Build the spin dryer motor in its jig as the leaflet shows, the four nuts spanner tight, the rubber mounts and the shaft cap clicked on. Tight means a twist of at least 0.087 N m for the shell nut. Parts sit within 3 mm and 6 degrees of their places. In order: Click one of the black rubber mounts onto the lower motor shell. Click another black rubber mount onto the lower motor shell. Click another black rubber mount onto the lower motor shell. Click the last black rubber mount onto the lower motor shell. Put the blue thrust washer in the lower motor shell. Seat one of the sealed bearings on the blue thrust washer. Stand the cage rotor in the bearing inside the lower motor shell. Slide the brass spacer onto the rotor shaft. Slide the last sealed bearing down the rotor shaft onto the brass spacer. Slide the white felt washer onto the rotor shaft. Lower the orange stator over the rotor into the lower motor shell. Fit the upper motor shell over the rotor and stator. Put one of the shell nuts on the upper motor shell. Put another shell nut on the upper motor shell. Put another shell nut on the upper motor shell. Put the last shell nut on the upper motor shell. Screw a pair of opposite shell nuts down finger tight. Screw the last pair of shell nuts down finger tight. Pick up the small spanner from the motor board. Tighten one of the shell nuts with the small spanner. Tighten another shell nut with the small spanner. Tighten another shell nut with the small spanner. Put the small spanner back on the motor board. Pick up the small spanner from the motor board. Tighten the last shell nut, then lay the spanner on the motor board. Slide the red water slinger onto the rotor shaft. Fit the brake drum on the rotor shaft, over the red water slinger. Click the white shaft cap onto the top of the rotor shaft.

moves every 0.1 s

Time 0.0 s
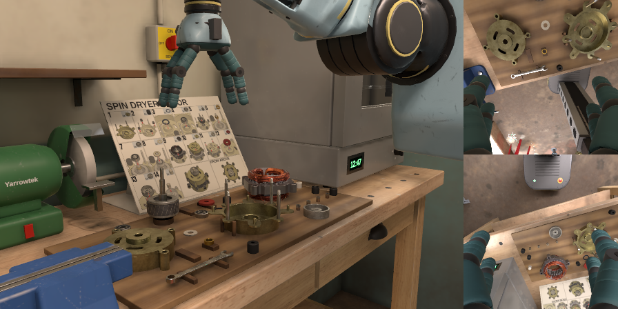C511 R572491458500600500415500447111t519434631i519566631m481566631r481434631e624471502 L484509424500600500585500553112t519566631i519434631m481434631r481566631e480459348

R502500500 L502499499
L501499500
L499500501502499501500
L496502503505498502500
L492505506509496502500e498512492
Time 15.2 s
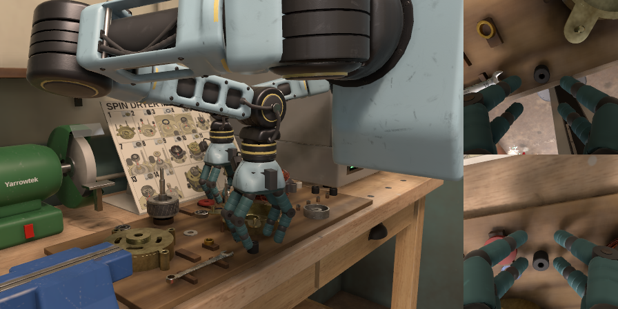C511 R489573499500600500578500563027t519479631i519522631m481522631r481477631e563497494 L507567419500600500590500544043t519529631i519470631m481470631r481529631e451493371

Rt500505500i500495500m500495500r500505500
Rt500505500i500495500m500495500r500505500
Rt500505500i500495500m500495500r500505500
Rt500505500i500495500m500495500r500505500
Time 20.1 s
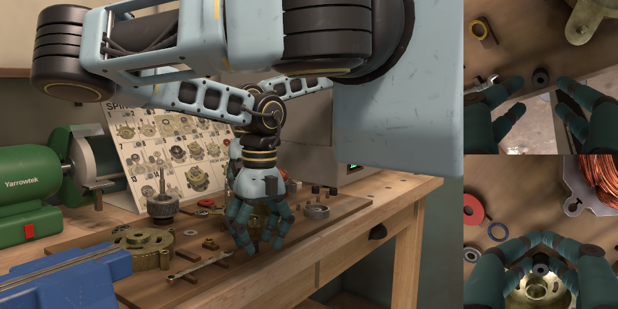C511 R504567483499600499599501515000t519494630i519508630m481516631r481484631e577492499 L507571420500600500590500544034t519525631i519474631m481474631r481525631e452494372

L500510499t500495500i500505500m500505500r500495500
L500505499t500495500i500505500m500505500r500495500
Lt500495500i500505500m500505500r500495500
Lt500495500i500505500m500505500r500495500
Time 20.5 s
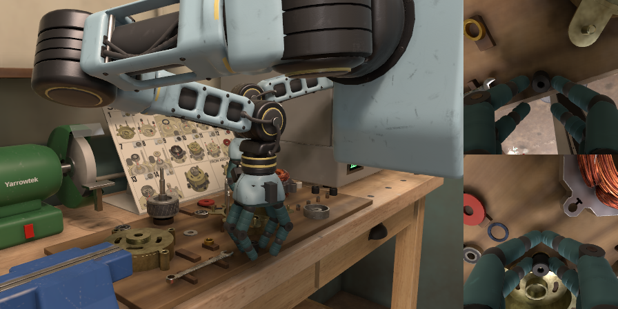C511 R504567483499600499599501515000t519494630i519508630m481516631r481484631e577492499 L507573420500600500590500544022t519519631i519480631m481480631r481520631e452496372

Lt500495500i500505500m500505500r500495500
Lt500495500i500505500m500505500r500495500
Lt500498500i500502500m500505500r500495500
Lt500501500i500499500m500505500r500495500
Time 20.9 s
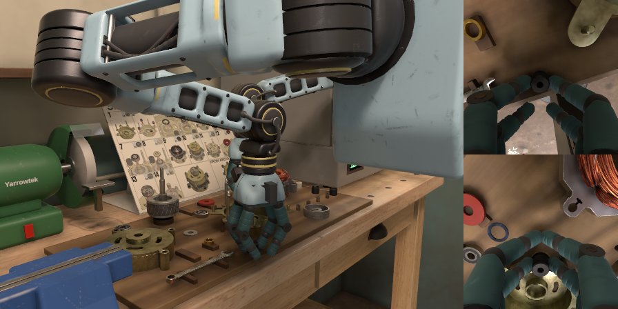C511 R504567483499600499599501515000t519494630i519508630m481516631r481484631e577492499 L507573420500600500590500544017t519516631i519482631m481486631r481514631e452496372

Lm500505500r500495500
Lm500505500r500495500
Lm500505500r500495500
Lm500505500r500495500
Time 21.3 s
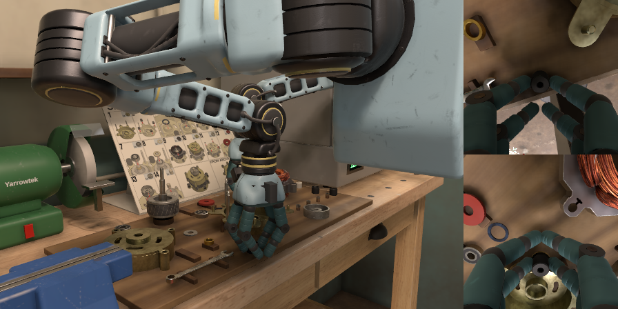C511 R504567483499600499599501515000t519494630i519508630m481516631r481484631e577492499 L507573420500600500590500544019t519517631i519481631m481491631r481508631e452496372

Lm500505500r500495500
Rt500501499i500497499m500495498 L501499500t500498499i500503499m500502499r500498499
R501501499501500499500t500495500i500503500m500499499r500501499 L501494501t500493498i500510497m500508496r500492496
R501499499t500484501i500514501m500507500r500493500 L501487503500502500500t500495500i500505500m500503500r500497500
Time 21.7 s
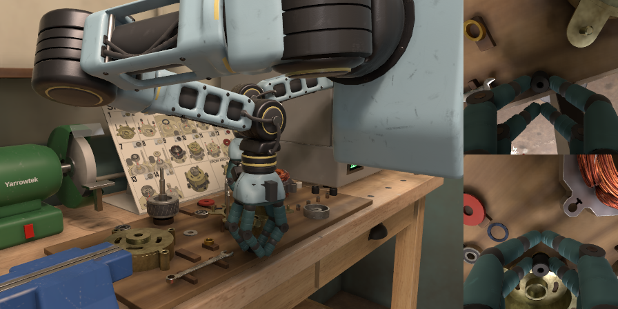C511 R504567483500600500599500515001t519492630i519509630m481516631r481483631e576492499 L507572420500600500590500544016t519515631i519483631m481494631r481506631e452495372

R501494499t500482501i500522501m500513500r500488500 L500481508500506500500t500498499i500503499m500504498r500496498
R501486500501499500500t500481500m500513500r500487500 L500478514500511500500t500495498i500510497m500510496r500490496
R505474502501497500500t500488500m500509500r500492500 L501476521500515500500t500491496i500517493m500516492r500484492
R510465507501495500500t500494500m500504500 L502476526500518500500m500516492r500484492
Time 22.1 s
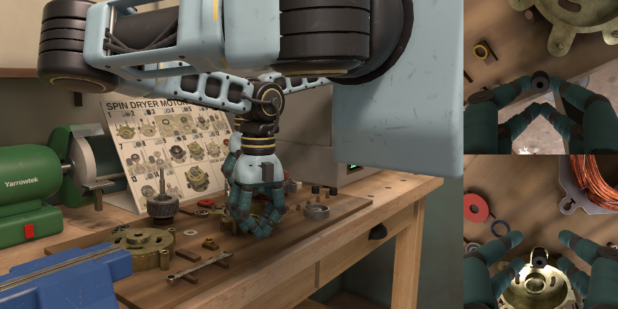C511 R505561484500600501599500517041t519471631i519529631m481529631r481471631e577490500 L507564425500600500595500532014t519515631i519484631m481494631r481505631e452492374

R518464514500490500500 L501480527500518500500t500490496i500516493r500484491
R526469522500486500500 L501486524501516500500m500516492
R533478528500482499500 L501496518501513500500
R537486531500480499500 L500504512501509501500r500484492
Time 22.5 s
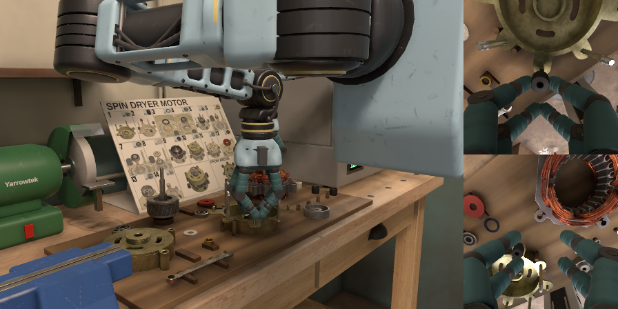C511 R513551492500600501594500533043t519470631i519530631m481529631r481471631e587486502 L507560433500600500599500514014t519514630i519484631m481494631r481505631e455489379

R539492533500478499500 L500506506
R540496533500478499500
R540498533500477499500
R540499533500478499500
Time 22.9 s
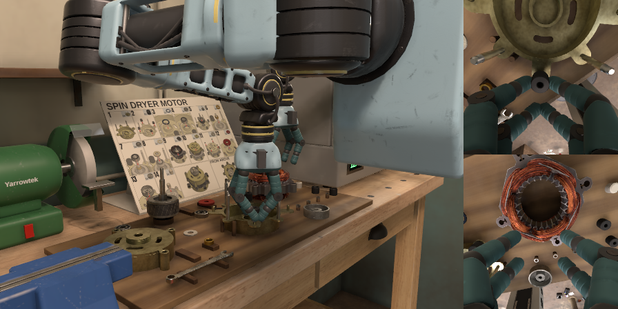C511 R527550504500600501582500557043t519470631i519530631m481529631r481471631e601486502 L507562435499600500599501511014t519514630i519484631m481494631r481505631e456490381

R539500533500478499500
R539501533500478499500
R538507532500479499500
R535515529500480499500
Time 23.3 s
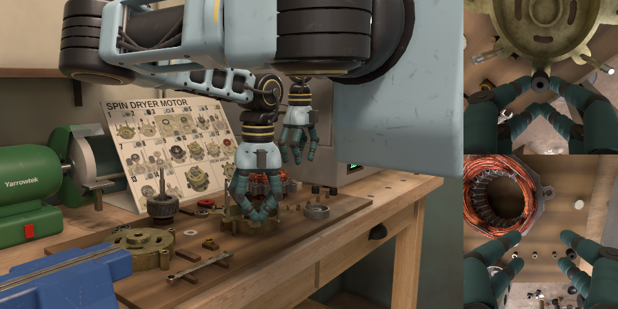C511 R540552516500600500565500576043t519470631i519530631m481529631r481471631e613487499 L507562435499600500599501511014t519514630i519484631m481494631r481505631e456490381

R529528524501484500500
R522537518501488500500e508506498
R514537511501492500500e501504500
R508531506501495500500e498504501 Le501498501
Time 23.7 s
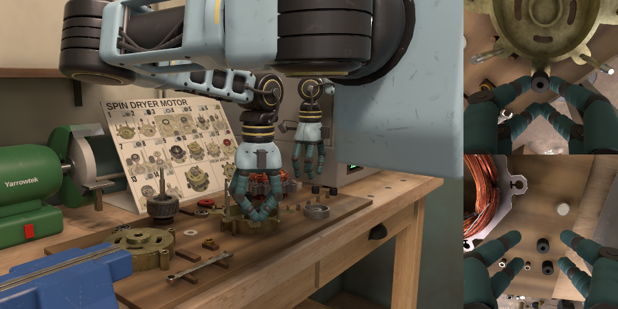C511 R548564522500600500553500585043t519470631i519530631m481529631r481471631e618489498 L507562435499600500599501511014t519514630i519484631m481494631r481505631e456490380

R504518502
R502508499
R501501498500500500500
hold
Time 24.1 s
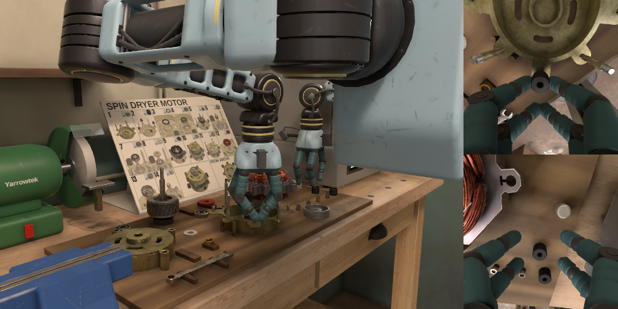C511 R548567523500600501552499586043t519470631i519530631m481529631r481471631e617490498 L507562435499600500599501511014t519514630i519484631m481494631r481505631e456489381

hold
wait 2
R499499498
hold
hold
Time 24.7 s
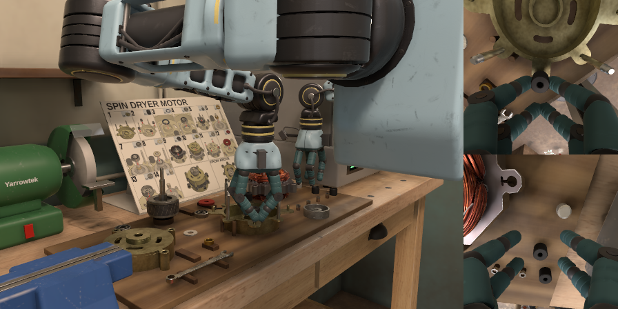C511 R548567523500600500552499585043t519470631i519530631m481529631r481471631e617490498 L507562435499600500599501511014t519514630i519484631m481494631r481505631e456489381

hold
L500500498
L500502498500500499500
L500504499
L500505499
L500506499
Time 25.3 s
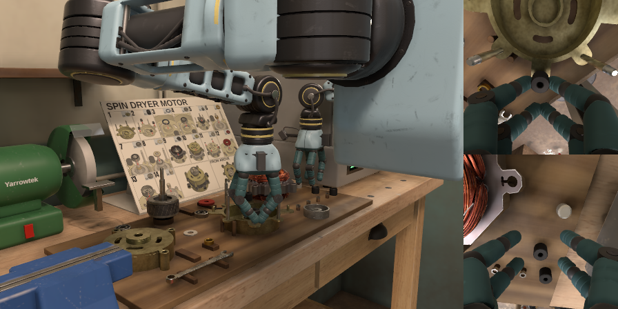C511 R548567523500600500552499585043t519470631i519530631m481529631r481471631e617490498 L507563435500600500599500511014t519514630i519484631m481494631r481505631e456490380

L501506499
L501506499
L501506498
L500506498
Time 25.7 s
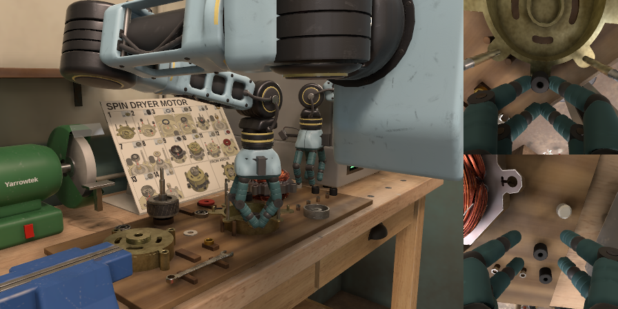C511 R548567523500600500552499585043t519470631i519530631m481529631r481471631e617490498 L507565435500600500599500512014t519514630i519484631m481494631r481505631e456491381

L500506498
L500507499
L500506499
hold
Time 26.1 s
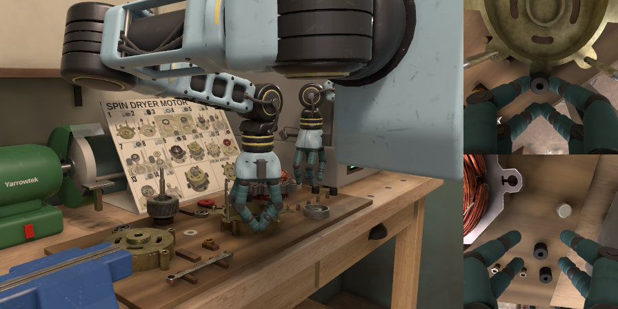C511 R548567522500600501552499585043t519470631i519530631m481529631r481471631e617490498 L507566435500600501599500512014t519514630i519484630m481494631r481505631e456492381

L500499499
hold
hold
hold
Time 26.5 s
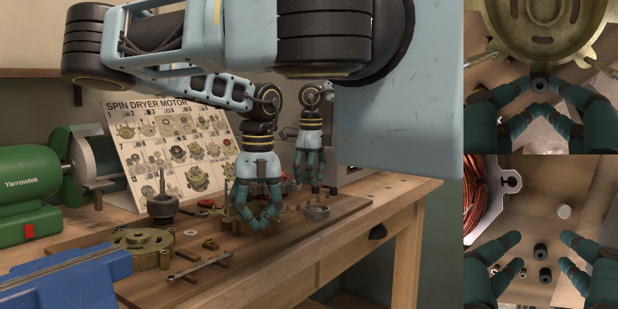C511 R548567523500600500552499585043t519470631i519530631m481529631r481471631e617490498 L507566435500600500599500512014t519514630i519484630m481494631r481505631e456492381

hold
hold
R500505499t500505500i500495500m500495500r500505500
R500511498
R500515498t500505500i500495500m500495500
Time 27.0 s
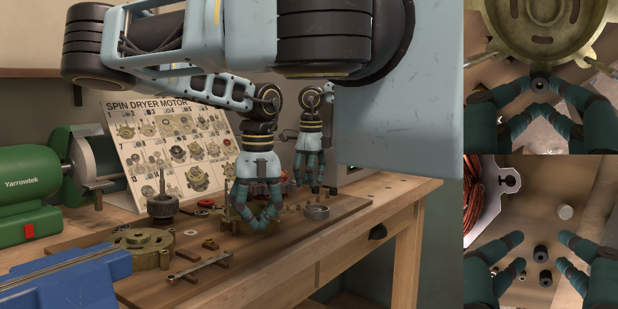C511 R548569522501600500552499585035t519475631i519526631m481526631r481475631e617490498 L507566435500600500599500512014t519514630i519484630m481494631r481505631e456492381

R500515498500500501500t500505500i500495500m500495500r500505500
R500510499t500505500i500495500m500495500r500505500
R501505499t500505500i500495500m500495500r500505500
R501501499500500500500t500505500i500495500m500495500r500505500
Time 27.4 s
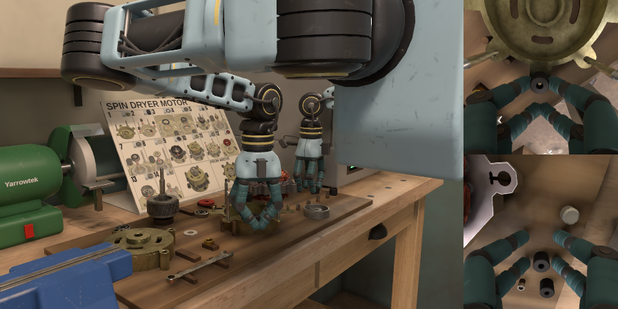C511 R548573522500600500552500585024t519480631i519521631m481520631r481480631e616491499 L507566435500600500599500512014t519514630i519484630m481494631r481505631e456492381

Rt500505500i500495500m500495500r500505500
R500499499t500505500i500495500m500495500r500505500
Rt500505500i500495500m500495500r500505500
Rt500505500i500495500m500500499r500499500
